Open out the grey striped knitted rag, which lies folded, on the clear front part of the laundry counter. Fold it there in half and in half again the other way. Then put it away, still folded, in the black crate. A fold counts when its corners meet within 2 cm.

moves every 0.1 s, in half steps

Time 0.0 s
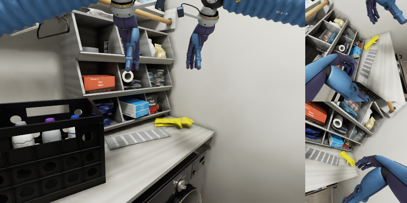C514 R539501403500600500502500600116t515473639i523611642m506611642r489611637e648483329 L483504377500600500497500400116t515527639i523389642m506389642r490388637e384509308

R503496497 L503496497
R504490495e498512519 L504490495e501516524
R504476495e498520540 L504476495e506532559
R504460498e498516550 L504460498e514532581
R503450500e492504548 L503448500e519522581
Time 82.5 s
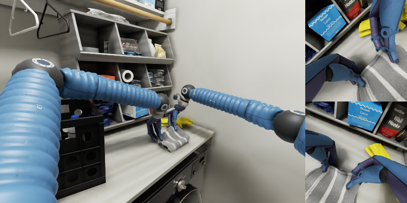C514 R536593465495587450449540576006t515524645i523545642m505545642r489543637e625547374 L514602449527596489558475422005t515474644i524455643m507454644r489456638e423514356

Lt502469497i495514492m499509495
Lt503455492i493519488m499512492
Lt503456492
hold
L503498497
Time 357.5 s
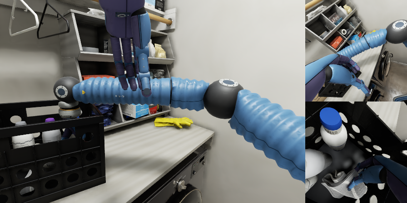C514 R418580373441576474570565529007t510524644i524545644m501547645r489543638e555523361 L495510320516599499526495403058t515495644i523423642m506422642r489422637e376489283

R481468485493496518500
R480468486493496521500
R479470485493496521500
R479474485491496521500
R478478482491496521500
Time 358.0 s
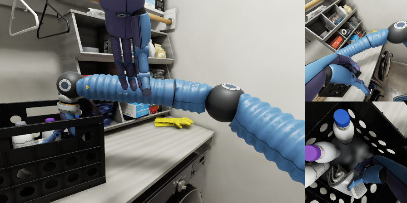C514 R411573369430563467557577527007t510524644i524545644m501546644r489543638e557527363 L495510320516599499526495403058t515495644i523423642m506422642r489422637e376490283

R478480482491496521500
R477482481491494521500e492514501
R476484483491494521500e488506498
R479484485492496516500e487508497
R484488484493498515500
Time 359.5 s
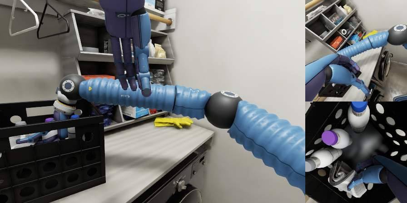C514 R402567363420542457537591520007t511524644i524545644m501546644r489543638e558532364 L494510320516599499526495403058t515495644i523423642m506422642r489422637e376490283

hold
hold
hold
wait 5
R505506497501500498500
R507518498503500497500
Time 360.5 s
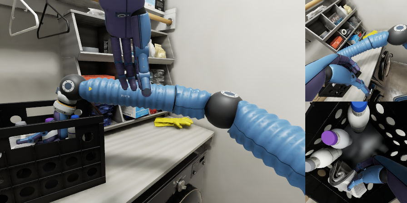C514 R402568363421543457538590520007t511524644i524545644m501546644r489543638e558532364 L495510320516599499526495403058t515495644i523423642m506422642r489422637e376490283

R506522499504500495500
R509520502504502493500
R513518503506502489500
R519516505507502488500
R522514508507504485500
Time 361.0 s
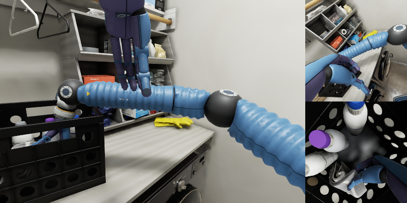C514 R405575365424551460545586524007t511524644i524545644m501546644r489543638e557530364 L494510320516599499526495403058t515495644i523423642m506422642r489422637e376490283

R527512512508504484500
R527512512510504482500
R527512512509504479500
R527510512508504481500
R526508509508504481500
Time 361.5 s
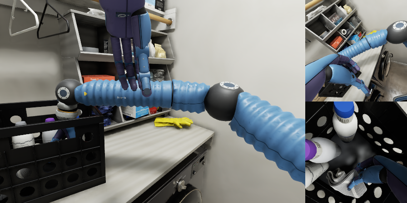C514 R411580369432566467560575528007t510524644i525545644m500547645r489543638e556524361 L495510320516599499526495403058t515495644i523423642m506422642r489422637e376490283

R526506509508504481500
R526504509508504481500e478500489
R525504510507504482500e478516495
R525504510507504482500e474514494
R525502510507504482500
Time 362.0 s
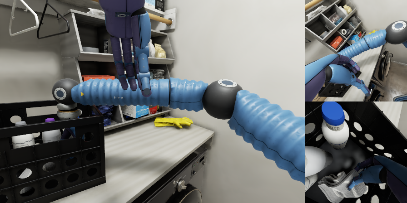C514 R418583373443578474572562530007t510525644i525545644m500547645r489543638e553523360 L495510320516599499526495403058t515495644i523423642m506422642r489422637e376490283

R524502509508502484500t507541494
R519500505506502487500
R513498503505502491500
hold
hold
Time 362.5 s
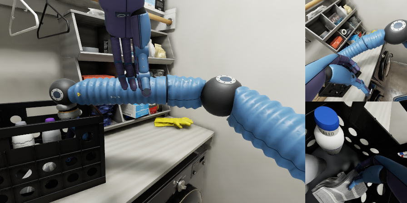C514 R422584375451585479579553532006t510525644i525545644m500548646r489543638e551520358 L494510320516599499526495403058t515495644i523423642m506422642r489422637e376489283

hold
hold
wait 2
R504502495e489518501
R505506497e491528505
R504510498503500500500e491532505
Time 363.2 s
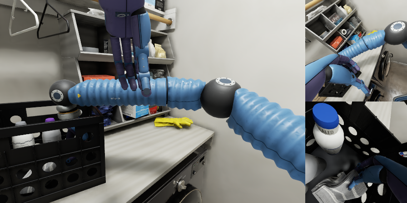C514 R423585375451585479579553532006t510525644i525545644m500548646r489543638e552522359 L494510320516599499526495403058t515495644i523423642m506422642r489422637e376489283

R504508498e492528504
Re489522501
hold
R503496497
hold
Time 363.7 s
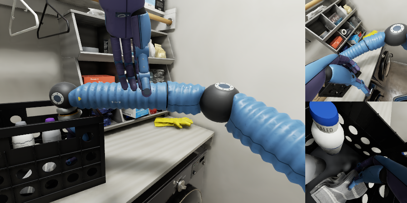C514 R423587375451585480579553532006t510525644i525545644m500548646r489543638e552525360 L495510320516599499526495403058t515495644i523423642m506422642r489422637e376489283

hold
Rt507534497i493482489m505486492r500503500
Rt505505504i499507499m505506498r499516502
Rt504475503i500535501m504534499r497543502
Rt504467499i496545499m501543496r501541499
Rt502461495i497535498m501537496
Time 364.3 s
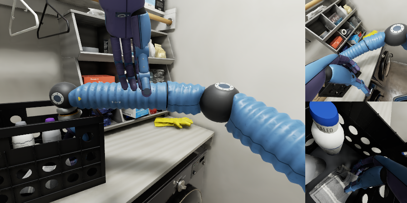C514 R423587375451585480579553532056t514507647i526576645m506578645r487581641e552525360 L495510320516599499526495403058t515495644i523423642m506422642r489422637e376489283

Rt501481496i497519497m500516497r502512497
Ri498507499r500507499
hold
hold
hold
Rt500501501
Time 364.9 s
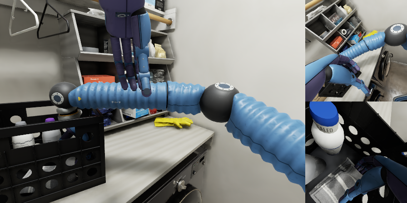C514 R423587375451585480579553532092t515487643i523594642m506594642r489595638e552525360 L495510320516599499526495403058t515495644i523423642m506422642r489422637e376489283

hold
hold
hold
hold
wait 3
R504496498t499496497i500503500m500503500r500503500
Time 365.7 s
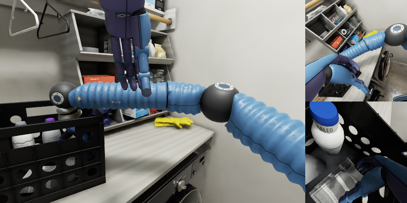C514 R423587375451585480579553532091t515489644i523594642m506594642r489595638e552525360 L495510320516599499526495403058t515495644i523423642m506422642r489422637e376489283

R504496498501498498500t500493497i500507500m500507500r500507500
R504494498t500490497i500510500m500510500r500510500
R504494498501498498500t500491498i500510500m500511500r500511500
Rt500493498i500508500m500508500r500508500
hold
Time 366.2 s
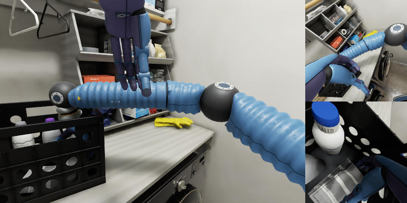C514 R423586375453586480579551534116t515476640i523608642m506608642r489609638e552525360 L495510320516599499526495403058t515495644i523423642m506422642r489422637e376489283

hold
hold
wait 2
R500482497499498504500t500508502i500496500m500496500r500498500
R498468496496498507500t500509502i500493500m500493500r500494500
R497460495497498510500t500508501i500490500m500490500r500491500
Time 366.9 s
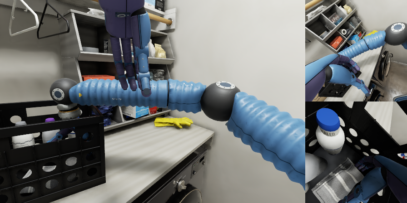C514 R422584375451584478577554534109t515481641i523605642m506605642r489607638e552524360 L494510320517599499526495403058t515495644i523423642m506422642r489422637e376489283

R495458493495498512500t500505500i500495500m500495500r500490500
R492458491493498515500i500495500m500495500r500496500
R488462490492498516500t500507501i500496500r500496500
R482466488492498519500t499500500i500499500m500499500r500499500
R480468486492496519500t500499500i500499500m500499500
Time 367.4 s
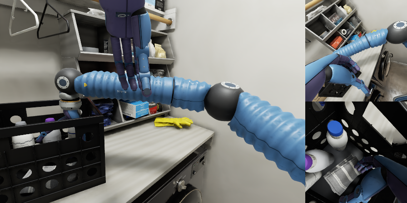C514 R418573373439574472567567531094t515488642i523597642m506597642r489597638e556525361 L495510320516599499526495403058t515495644i523423642m506422642r489422637e376490283

R479470485492496519500e496502499
R479472485489496520500e495492496
R479472485489498520500e494498498
R480474486492498519500
R483478486493498518500
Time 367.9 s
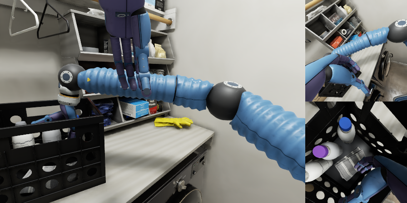C514 R411566369429560464554580527095t515487641i523596642m506597642r489597638e557524362 L495510320516599499526495403058t515495644i523423642m506422642r489422637e376489283

R486480489493498515500e493506499
R491486492495498509500e489494494
R495488493498498506500e488490493
Re488500495
hold
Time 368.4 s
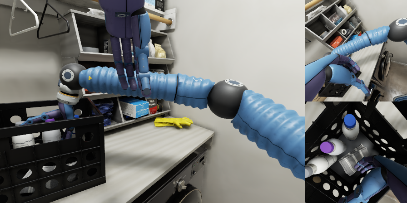C514 R408564367426555462549584525095t515487641i523596642m506597642r489597638e558523362 L494510320516599499526495403058t515495644i523423642m506422642r489422637e376490283

hold
hold
R508502499501500496500t500496500i500504500m500504500r500504500
R513508500504502493500t500494500i500508500m500507500r500507500
R519514502506504487500t500491499i500510500m500510500r500510500
R522520505508504481500t500490497i500510500m500511500r500510500
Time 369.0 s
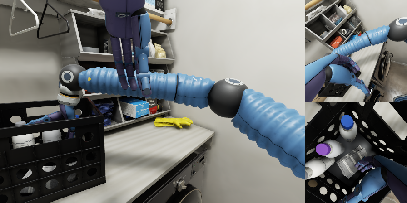C514 R411566368428559464553580526109t515480641i523604642m506604642r489604638e558522361 L495510320516599499526495403058t515495644i523423642m506422642r489422637e376490283

R525522505509502479500i500507500m500507500
R526524506509504479500
R525524507508504481500
R521524507507504482500
R516522503506502487500
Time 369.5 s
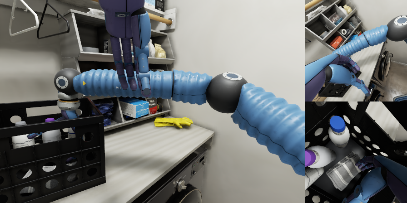C514 R417574371439574471567568529116t515473639i523611642m506611642r489611638e555518359 L494510320516599499526495403058t515495644i523423642m506422642r489422637e376490283

R513520500506502489500
R511520499505502491500
R507520498504502493500e478522498
R506522499502500494500e477534502
R506524499502500494500e480534502
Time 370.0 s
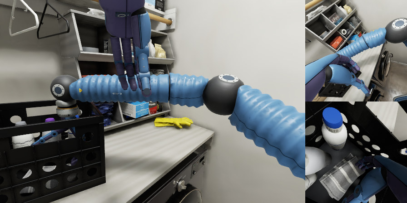C514 R419581372445579474573561531116t515473639i523611642m506611642r489611638e553520359 L495510320516599499526495403058t515495644i523423642m506422642r489422637e376490283

R506522499502502494500e480526499
R504518498504502495500
R504510498
hold
hold
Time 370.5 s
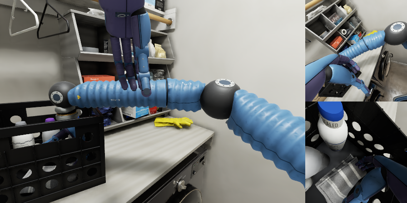C514 R419586372447581476575558531116t515473639i523611642m506611642r489611638e552523359 L495510320516599499526495403058t515495644i523423642m506422642r489422637e376489283

hold
hold
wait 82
R503500497
R503504497
R501504498e487520500
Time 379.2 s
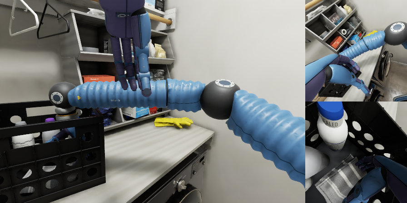C514 R419586372447581476575558531116t515473639i523611642m506611642r489611638e552523359 L495510320516599499526495403058t515495644i523423642m506422642r489422637e376489283

R502502501502500501500e487526503
R499500504504500501500e487530503
R499496504506500502500e489524501
R499496504
R501498506503500503500
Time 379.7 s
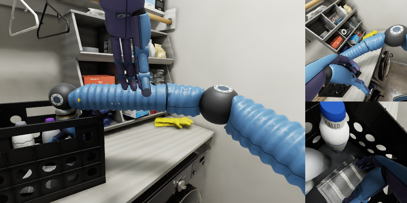C514 R419587374446582478575558533116t515473639i523611642m506611642r489611638e552527360 L495510320516599499526495404058t515495644i523423642m506422642r489422637e376490283

R499496504506500502500
R500496503
hold
hold
hold
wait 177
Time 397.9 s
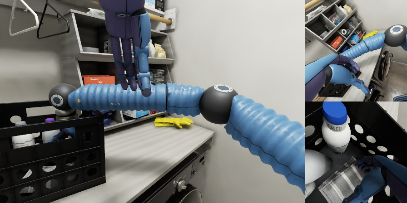C514 R418587375446582480574558534116t515473639i523611642m506611642r489611638e552527360 L495510320516599499526495403058t515495644i523423642m506422642r489422637e376490283

R505494494499500502500
R506492492495500503500
R509490489492500504500
R510488488490500502500
R509488486490500502500
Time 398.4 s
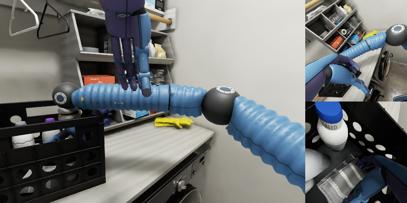C514 R419586373444579476573561531116t515473639i523611642m506611642r489611638e554528362 L495510320516599499526495404058t515495644i523423642m506422642r489422637e376490283

R509490486492500504500
R506492489493500502500
R506494492
hold
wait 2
R503496497
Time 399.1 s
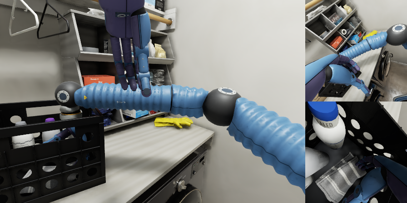C514 R420585371443577472572563528116t515473639i523611642m506611642r489611638e555529363 L495510320516599499526495403058t515495644i523423642m506422642r489422637e376490283

hold
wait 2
Re488482490
Re486460483
Re487450479
Re483452476
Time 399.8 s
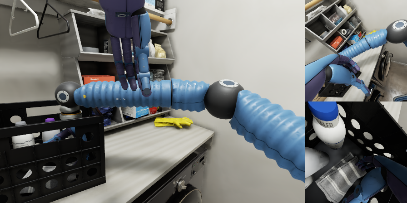C514 R420585371443577472572563528116t515473639i523611642m506611642r489611638e555521360 L495510320516599499526495403058t515495644i523423642m506422642r489422637e376490283

Re480452474
Re481468479
hold
hold
hold
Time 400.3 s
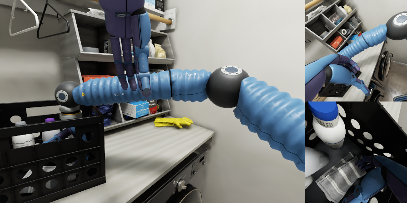C514 R420585371443577472572563528116t515473639i523611642m506611642r489611638e554513357 L494510320516599499526495403058t515495644i523423642m506422642r489422637e376489283

hold
hold
hold
hold
hold
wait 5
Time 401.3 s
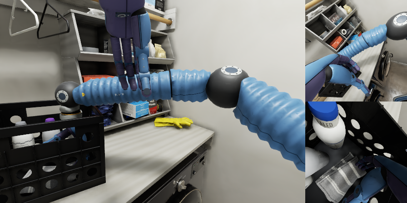C514 R420585371443577472572563528116t515473639i523611642m506611642r489611638e554513357 L495510320516599499526495403058t515495644i523423642m506422642r489422637e376489283

hold
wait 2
R503500497
R503506500e492528506
R503508500e494538511
R503508500e495536509
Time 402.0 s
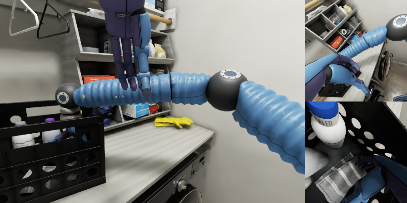C514 R420586372443578472572563528116t515473639i523611642m506611642r489611638e554517358 L495510320516599499526495403058t515495644i523423642m506422642r489422637e376489283

R500504500503500503500e492530506
R500502503e492528506
R499500504505500504500r500501499e492528506
R498498506505500504500e491528505
R499498504504500501500e490526502
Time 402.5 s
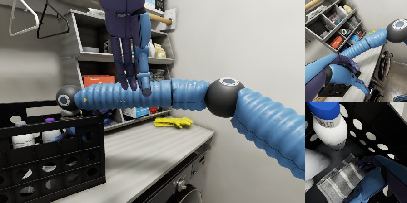C514 R419588373442577475571564530116t515473639i523611642m506611642r489611637e555522361 L495510320516599499526495403058t515495644i523423642m506422642r489422637e376490283

R501498506504500501500r501501500e489528504
Ri501500500
hold
hold
hold
hold
Rr499500500
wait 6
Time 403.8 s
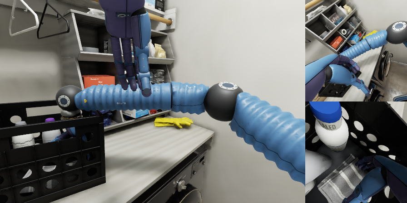C514 R419588374441577476571563531116t515473638i523611642m506611642r489612637e555525361 L495510320516599499526495403058t515495644i523423642m506422642r489422637e376490283

hold
Ri500501499
hold
Ri500501500
hold
hold
Rr500500501
hold
hold
hold
hold
Rr500500499
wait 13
Rr500501500
hold
hold
hold
hold
hold
hold
hold
hold
R504496495497500500500
R505496491
R506498489496500499500i500500499
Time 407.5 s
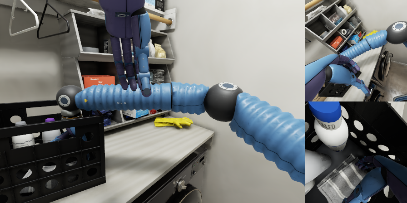C514 R419588374442577475571564531116t515473639i523611642m506611642r490612637e556525362 L495510320516599499526495403058t515495644i523423642m506422642r489422637e376490283

R507498488496500499500
R509496489496500499500r500500501
R509496489496500499500
R506496489496500499500
R505498491497500497500i500500501
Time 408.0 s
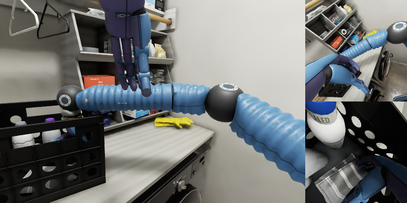C514 R421588371443577472572564528116t515473639i523611641m506611642r490612638e556526362 L495510320516599499526495403058t515495644i523423642m506422642r489422637e376490283

Rr500500499
hold
Ri499500500
hold
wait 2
R503486500500500503500
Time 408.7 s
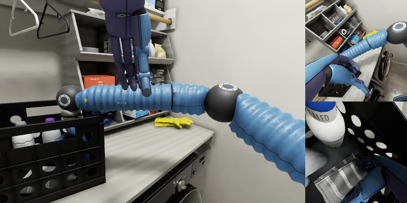C514 R421588371443577472572563528116t515473639i523611642m506611642r490611637e556526362 L495510320516599499526495403058t515495644i523423642m506422642r489422637e376490283

R500476503502500504500
R498476506505502504500
R497482510507502504500i501500500
R493490515510502503500
R493496518512502505500
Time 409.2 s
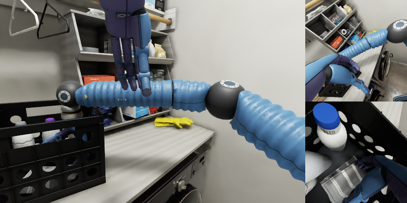C514 R419584375441577477571564531116t515473639i523611642m506611642r490611637e556523361 L495510320516599499526495403058t515495644i523423642m506422642r489422637e376490283

R492500516513504503500
R494500516512504502500e484516497
R495500512509502502500e486526501
R498500509506502502500e487528503
Re487518500
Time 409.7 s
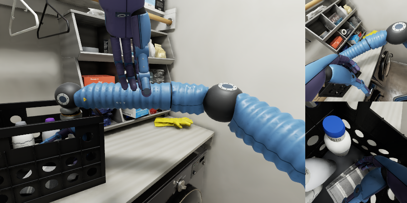C514 R417585379439577484570563534116t515473639i523611642m506611642r490611637e555526361 L494510320516599499526495403058t515495644i523423642m506422642r489422637e376489283

hold
hold
hold
Ri500511496m500491500r500491500
Rm500483500r500483502
Rm501483500r499483502
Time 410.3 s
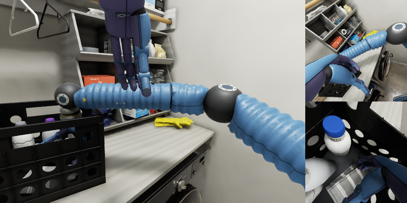C514 R417585379439577485570562534116t515472638i523619639m506601642r490602638e555526362 L494510320516599499526495403058t515495644i523423642m506422642r489422637e376489283

Rm501485500r500483500
Rm500487500r500483499
Rm500487500r500486499
Rm500490500r500492499
hold
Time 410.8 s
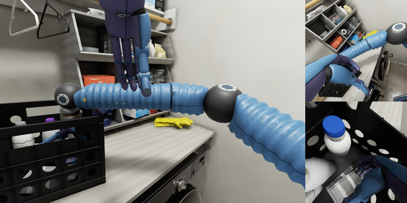C514 R417585379439577484570562534114t515473639i523621638m506581642r489579638e555526362 L495510320516599499526495404058t515495644i523423642m506422642r489422637e376489283

hold
hold
Re488494493
Re486474486
Re482456478
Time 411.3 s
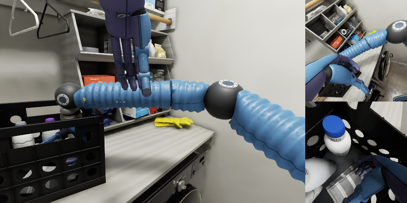C514 R417585379439577484570563534112t515473639i523621638m506577642r489577637e555523361 L495510321516599499526495404058t515495644i523423642m506422642r489422637e376489283

Re480450474
Re479452472
Re479460475
hold
hold
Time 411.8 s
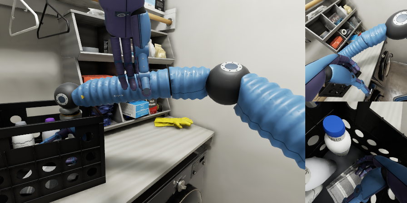C514 R417585379439577485570563534112t515473639i523621638m506577642r489577637e553511355 L494510320516599499526495403058t515495644i523423642m506422642r489422637e376489283

hold
hold
hold
hold
R500502497
R498508496500500503500e489528507
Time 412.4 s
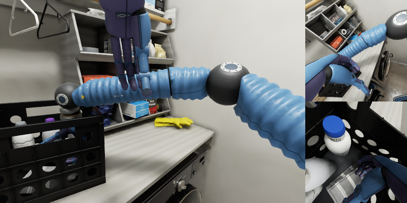C514 R417586379439577484570563534112t515473639i523622638m506577642r489577637e553511355 L495510320516599499526495403058t515495644i523423642m506422642r489422637e376489283

R498512496e490540512
R501512498499500502500e493542512
R501508496497500500500e490538510
R502504491494500501500e492536509
R505500488494500501500e492534509
